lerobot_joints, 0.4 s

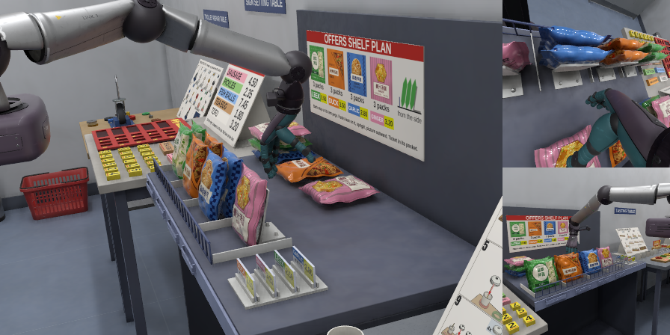R joints -26 87 -49 41 -112 -78 36, 672 142 90, 27 -23 -93, -62 70 -35, 96, tips 15 -19 119, 21 99 125, 4 101 125, -12 103 121, -28 102 103. Torso joints 889. Base. Camera 193 -1165 527, 27 92 -30, 95 -31 -8
{"j1.pos": -26.1, "j2.pos": 87.0, "j3.pos": -48.8, "j4.pos": 41.1, "j5.pos": -112.1, "j6.pos": -77.8, "j7.pos": 36.4, "grip.pos": 100, "thumb_x.pos": 15.3, "thumb_y.pos": -18.9, "thumb_z.pos": 119.4, "index_x.pos": 20.7, "index_y.pos": 98.9, "index_z.pos": 125.5, "middle_x.pos": 4.2, "middle_y.pos": 101.3, "middle_z.pos": 125.3, "ring_x.pos": -12.5, "ring_y.pos": 102.8, "ring_z.pos": 121.3, "little_x.pos": -28.0, "little_y.pos": 102.5, "little_z.pos": 103.3, "t1.pos": 889.1, "forward.pos": 0.0, "left.pos": 0.0, "turn_left.pos": 0.0}

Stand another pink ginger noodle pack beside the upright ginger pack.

{"j1.pos": -33.9, "j2.pos": 83.6, "j3.pos": -53.1, "j4.pos": 52.5, "j5.pos": -117.9, "j6.pos": -68.0, "j7.pos": 9.0, "grip.pos": 77, "thumb_x.pos": 15.2, "thumb_y.pos": -1.9, "thumb_z.pos": 124.0, "index_x.pos": 20.7, "index_y.pos": 83.9, "index_z.pos": 125.2, "middle_x.pos": 4.3, "middle_y.pos": 88.8, "middle_z.pos": 125.2, "ring_x.pos": -12.5, "ring_y.pos": 85.0, "ring_z.pos": 121.8, "little_x.pos": -27.2, "little_y.pos": 90.2, "little_z.pos": 108.6, "t1.pos": 889.2, "forward.pos": 0.0, "left.pos": 0.0, "turn_left.pos": 0.0}
